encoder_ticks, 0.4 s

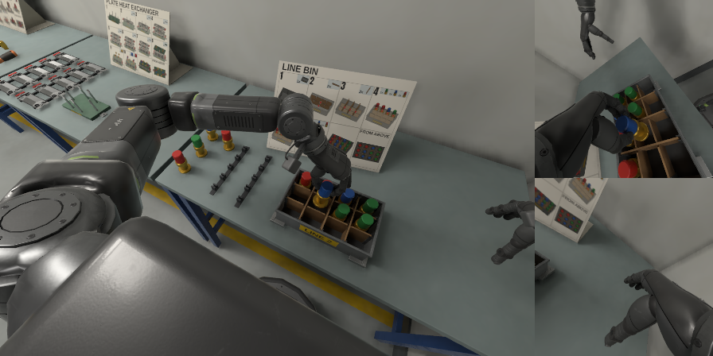R joints 63 79 -72 123 -127 60 -129, 425 -332 1025, 0 0 -100, 100 1 0, 96, tips 15 -12 123, 21 106 124, 4 106 125, -13 107 122, -28 104 102. L joints 69 40 -80 112 82 -56 -12, 382 33 999, 0 -1 -100, -17 98 -1, 24, tips 15 -28 124, 23 -68 125, 5 -67 125, -10 -43 56, -22 -42 51. Torso joints 395. Base. Head 28 56. Camera 54 32 1475, 49 26 -83, 47 -88 0
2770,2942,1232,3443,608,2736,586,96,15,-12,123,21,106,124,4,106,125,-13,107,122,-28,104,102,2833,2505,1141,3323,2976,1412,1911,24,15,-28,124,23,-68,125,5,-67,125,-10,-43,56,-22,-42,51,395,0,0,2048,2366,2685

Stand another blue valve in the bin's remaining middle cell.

2770,2942,1232,3443,608,2735,586,96,15,-12,123,21,106,124,4,106,125,-13,107,122,-28,104,102,2759,2499,1115,3281,2929,1474,1865,9,16,-51,116,22,-55,121,5,-56,120,-10,-43,56,-21,-41,51,395,0,0,2048,2366,2684
